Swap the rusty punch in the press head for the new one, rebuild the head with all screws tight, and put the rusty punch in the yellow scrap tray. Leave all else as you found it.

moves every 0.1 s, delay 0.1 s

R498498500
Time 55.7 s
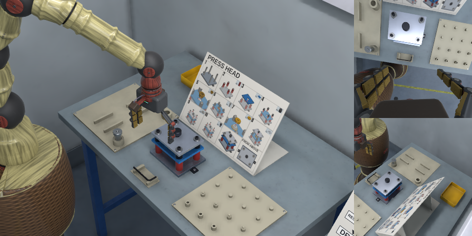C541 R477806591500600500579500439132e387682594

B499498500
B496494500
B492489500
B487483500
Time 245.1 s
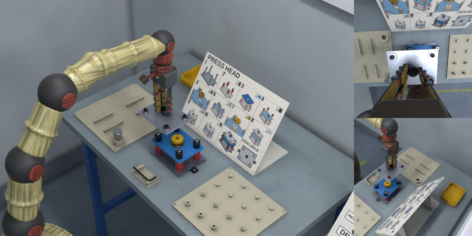C541 R482812633500600500565500424030e411736556

R463491523
R463493524
R463495524
R463497524
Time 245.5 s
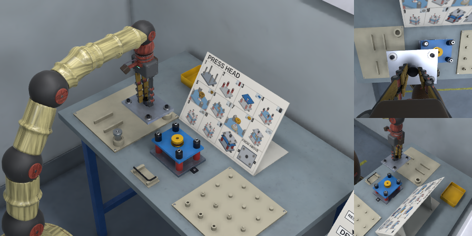C541 R466810644500600499565499424030e405735558

R464499523
R464501522
R465505522
R466510522
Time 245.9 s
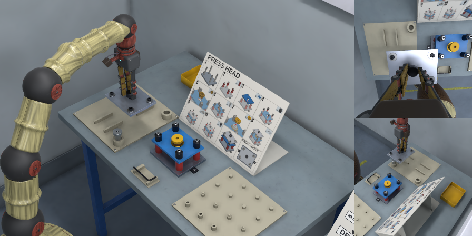C541 R449811654500600499565499424030e400735561

R467515521
R470520519
R473524516501500500500
R478529513
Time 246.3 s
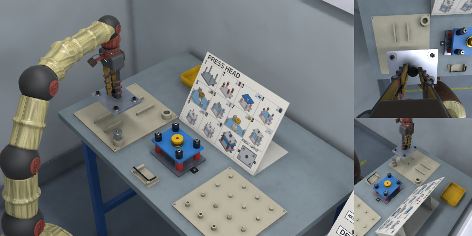C541 R435819664500600499565499424030e396737567

R482534510
R487536507
R492536504
R495531501
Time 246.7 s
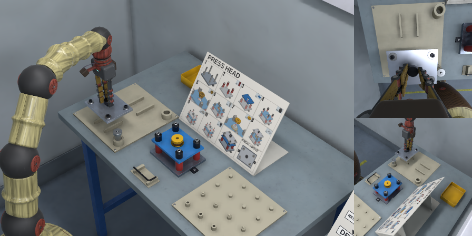C541 R426834670500600500565500424030e395740572

R498525499
R499516498
R500510498
R500502499
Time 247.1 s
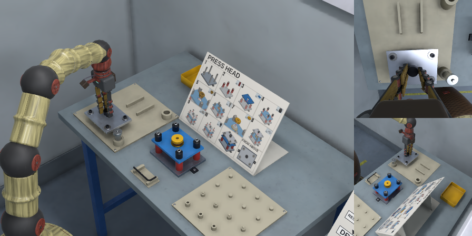C541 R425848670500600500565500424030e395743575

hold
hold
R500496498
Re503500507
hold
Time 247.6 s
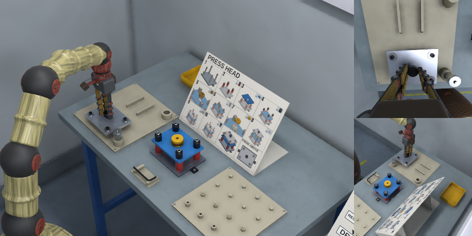C541 R425849670500600500565500424030e395744575

hold
hold
R501498499
R501499499
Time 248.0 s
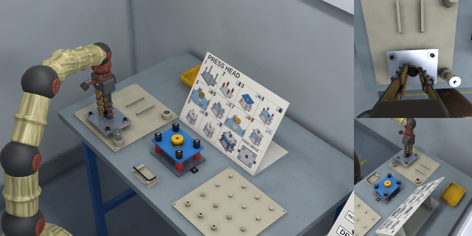C541 R425849670500600500565500424030e395743575

R500499498
R500499498
R500499498
R500498499
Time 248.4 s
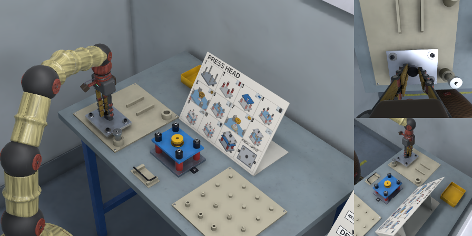C541 R425851670500600500565500424030e395744576

hold
hold
R500499499500500500516
hold
hold
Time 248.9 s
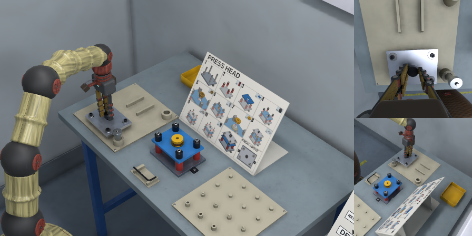C541 R425851670500600500565500424030e396744576

hold
hold
hold
hold
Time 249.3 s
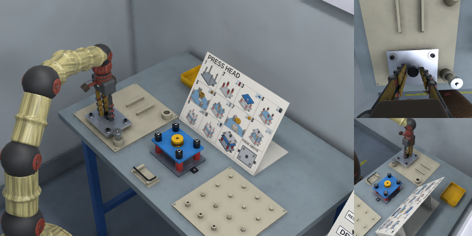C541 R425851670500600500565500424045e396744576

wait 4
R500498498
hold
R501498498
hold
hold
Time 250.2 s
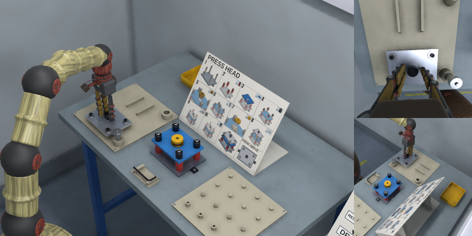C541 R425851670500600500565500424046e396744576

hold
R499486498500500500512
R501472497
R509461492
R520460485
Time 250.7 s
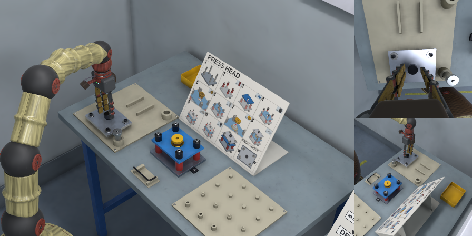C541 R425845670500600500565500424046e395742574

R531466479
R538476474500500500500
R542485471
R543489470
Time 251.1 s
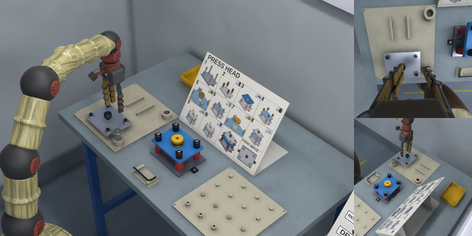C541 R437832662500600500565501424059e398738567

R543493469
R543495469
R544497469
R544498469
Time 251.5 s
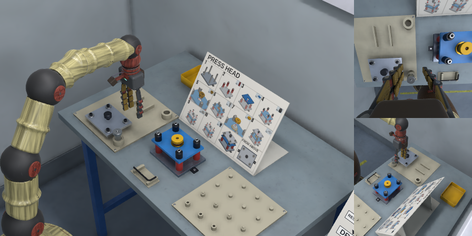C541 R456829650499600501565501424058e404737561

R544499469
R543500469
R543502469
R543503470
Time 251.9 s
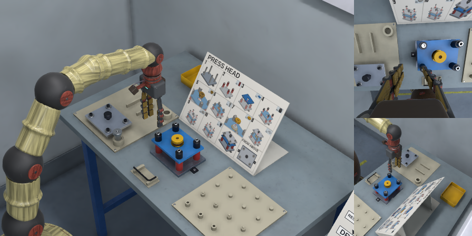C541 R476829637499600500565501424058e410737558

R538505474
R530506479
R519508486
R509509492
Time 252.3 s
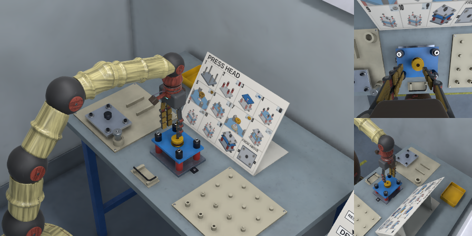C541 R492832626499600500565501424058e418739556

R503505496
R500500499
hold
hold
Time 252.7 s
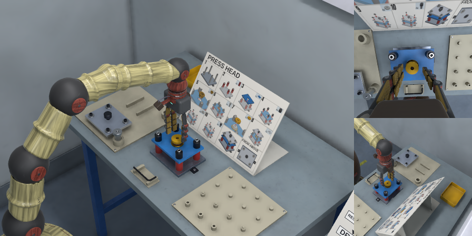C541 R495835624500600500565500424058e419740556

hold
hold
R499499500
hold
hold
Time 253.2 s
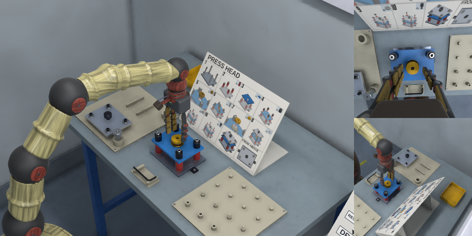C541 R495835625500600500565500424058e419740556

hold
R499503500
R499509500
R499510499
R499507499
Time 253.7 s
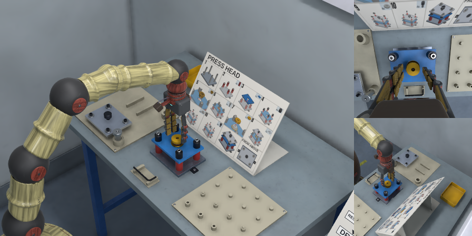C541 R495837625500600500565500424058e420741557

hold
R499500499
R499499499500500500480
hold
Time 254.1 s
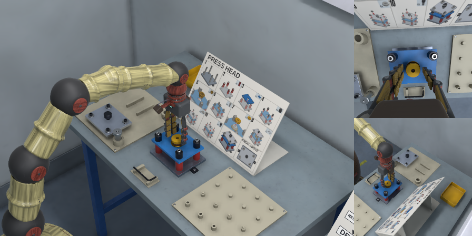C541 R495839625500600500565500424058e420741557

R500498499
hold
hold
hold
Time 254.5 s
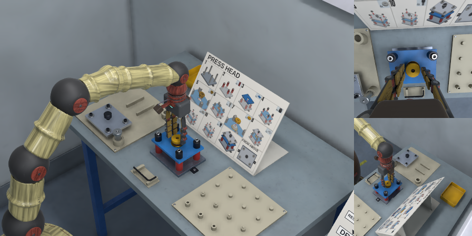C541 R495839625500600500565500424047e420741557

hold
hold
R499499499500500500495
hold
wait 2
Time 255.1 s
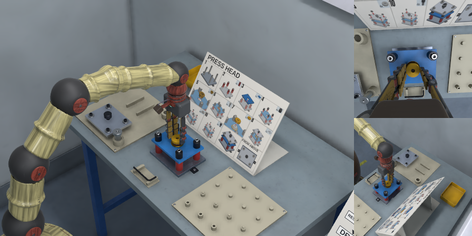C541 R495839625500600500565500424042e420741557

hold
hold
R499486500
R496475503
R486473516
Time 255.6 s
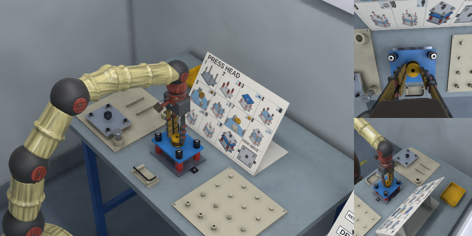C541 R495836625500600500565500424041e420741557

R474480531
R468488540
R466495542
R466500541
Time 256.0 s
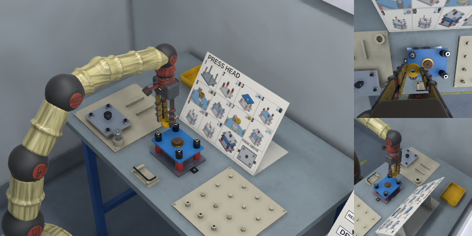C541 R484829639500600499565499424041e416740560

R467503540
R469511538
R472521534
R478533527
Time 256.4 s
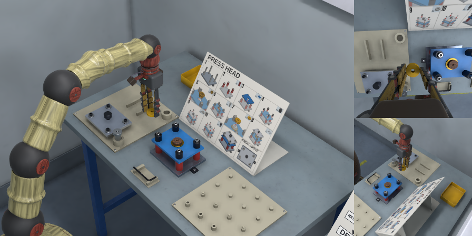C541 R469833656500600499565499424041e412743569

R484541518
R491542509
R497537502
R500527499
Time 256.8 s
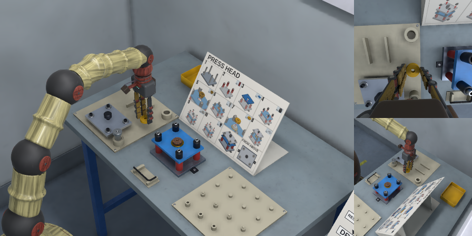C541 R463850664500600499565499424041e412748577

R500518498
R500507498
R500502498
hold
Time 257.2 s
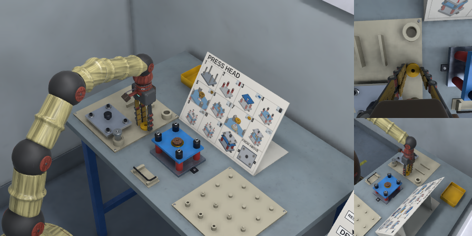C541 R463857664500600500565500424041e413751579

hold
hold
hold
R501498498
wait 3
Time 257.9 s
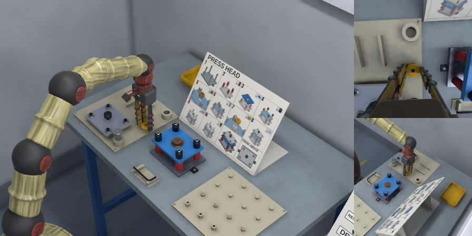C541 R463857664500600500565500424041e413751579

hold
R500499498
R500501498
R500503498
R500502498
R500500499
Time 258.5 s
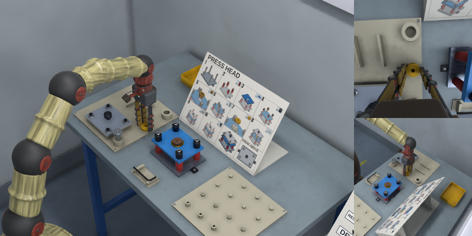C541 R463858663500600500565500424041e413751579

R500498499
hold
hold
hold
R500498498
hold
R500498498500500500517
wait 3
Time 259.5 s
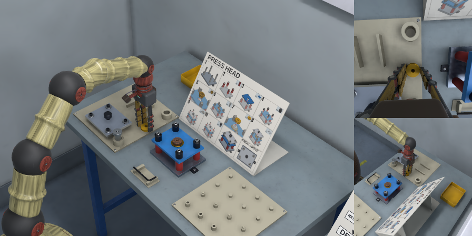C541 R463858663500600500565500424041e413751579

hold
hold
hold
hold
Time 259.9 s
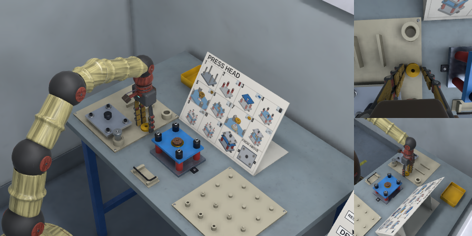C541 R463858663500600500565500424057e413751579

hold
hold
R500486499501500500492
R501473499
R503459496
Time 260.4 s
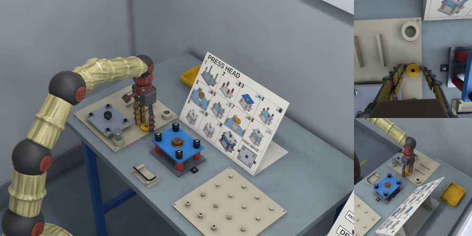C541 R463857663500600500565500424058e413750578

R506453491
R513452483
R519459475
R525470468
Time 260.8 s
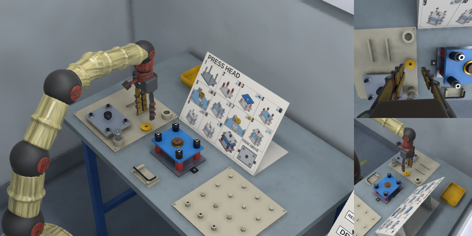C541 R466839660500600501565500424050e412745572

R529481462
R531490459
R532495458
R532500458
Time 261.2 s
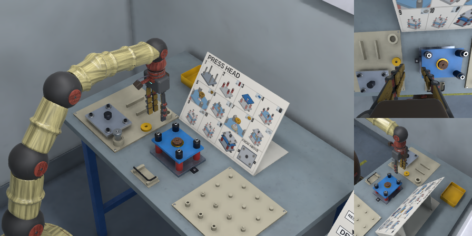C541 R478829645500600501565501424050e414741564

R531503459
R526508464
R521511472
R511513485
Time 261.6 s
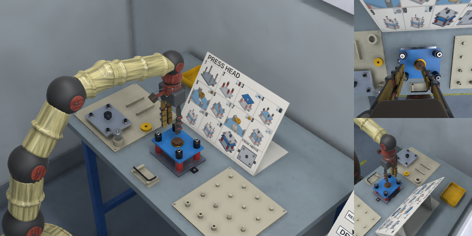C541 R492831629499600501565501424050e418740557

R503512495
R499507499
hold
hold
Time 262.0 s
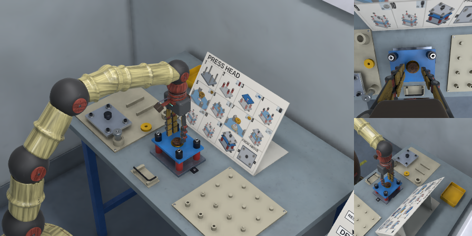C541 R495837625500600500565501424050e420741556

hold
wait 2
R499499500
R498498501
hold
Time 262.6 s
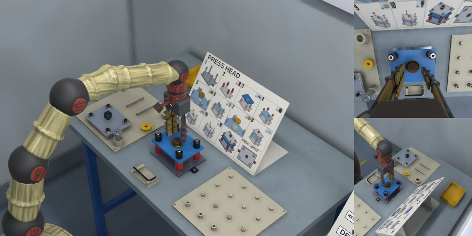C541 R495837625500600500565500424050e419741556

hold
R500499499
hold
R500502499
R500508498
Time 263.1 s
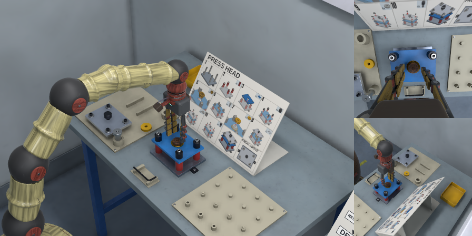C541 R495837625500600500565500424050e419741557

R500511498
R499509499
R499505499
hold
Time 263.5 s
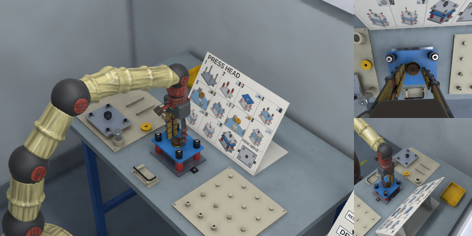C541 R495841625500600500565500424050e420742557

hold
R499498499500500500476
hold
hold
hold
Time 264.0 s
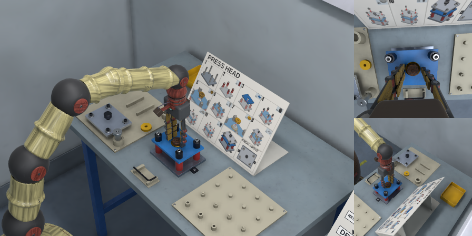C541 R495842625500600500565500424050e420742557

hold
hold
hold
hold
